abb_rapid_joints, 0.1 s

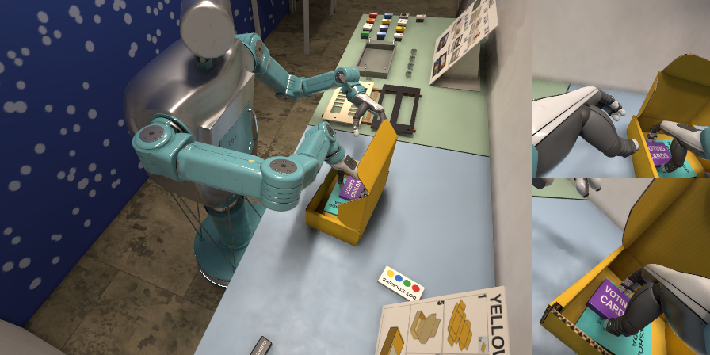R joints 97 3 -109 95 46 -82 110, 513 39 808, 2 0 -100, 99 -12 2, 54, tips 14 12 124, 21 81 125, 4 82 126. L joints 20 34 -1 118 68 -61 44, 517 180 915, 5 -85 -52, -100 -6 0, 50, tips 15 -14 124, 21 -79 126, 4 -79 125. Torso joints 227. Base. Camera 577 -598 1590, -33 57 -75, 91 39 -11
T_ROB_R: MoveAbsJ [97.2,2.5,-108.9,94.7,45.9,-81.9,110.0], vmax, fine, tool0;
T_ROB_R: g_MoveTo 54.2;
T_ROB_R: Set_thumb [14.0,12.3,124.4];
T_ROB_R: Set_index [20.9,81.3,125.4];
T_ROB_R: Set_middle [3.8,81.8,125.6];
T_ROB_L: MoveAbsJ [20.4,34.2,-1.2,117.7,67.8,-60.7,43.8], vmax, fine, tool0;
T_ROB_L: g_MoveTo 49.8;
T_ROB_L: Set_thumb [15.1,-14.5,124.1];
T_ROB_L: Set_index [21.4,-79.2,125.6];
T_ROB_L: Set_middle [3.9,-79.3,125.2];
Set_torso [226.8];
Set_base [0.0,0.0,0.0];

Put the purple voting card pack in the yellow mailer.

T_ROB_R: MoveAbsJ [97.2,2.6,-108.9,94.8,45.9,-81.9,110.1], vmax, fine, tool0;
T_ROB_R: g_MoveTo 60.6;
T_ROB_R: Set_thumb [14.1,8.3,124.5];
T_ROB_R: Set_index [21.1,84.8,125.5];
T_ROB_R: Set_middle [3.5,85.0,125.8];
T_ROB_L: g_MoveTo 49.0;
T_ROB_L: Set_thumb [15.2,-14.6,124.1];
T_ROB_L: Set_index [21.4,-78.6,125.0];
T_ROB_L: Set_middle [4.7,-79.7,125.1];
